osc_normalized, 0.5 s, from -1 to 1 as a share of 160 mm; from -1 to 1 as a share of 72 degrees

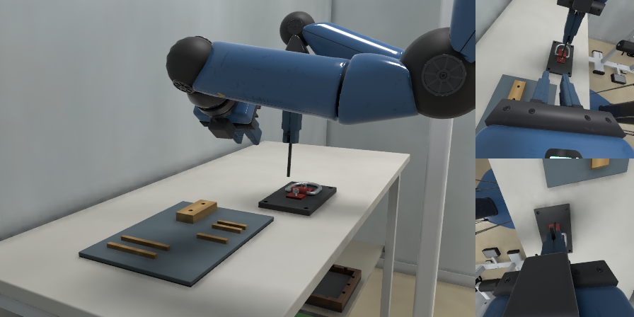R 537 -137 992, 0 13 -99, 100 -3 0, 5. L 566 27 1021, 0 -82 -57, -100 0 0, 24. Camera 240 760 1159, 42 -88 -22, -91 -43 0

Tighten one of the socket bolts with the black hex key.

[-0.030, -0.087, -0.084, -0.078, -0.019, 0.266, 1.00, 0.000, 0.000, 0.000, 0.000, 0.000, 0.000, 0.49]
